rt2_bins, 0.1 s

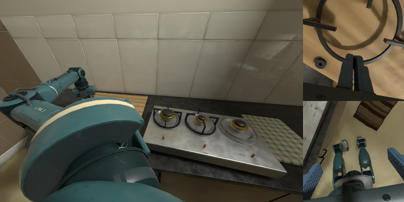R 402 -107 479, 0 0 -100, 0 -100 0, 110. L -11 751 101, 0 -1 -100, 98 -22 0, 4. Base. Head 60 34. Camera 73 77 496, 41 72 -56, 87 -50 0

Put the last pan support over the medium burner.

0 128 128 128 128 128 128 0 140 124 135 129 128 126 255 128 128 128 128 128
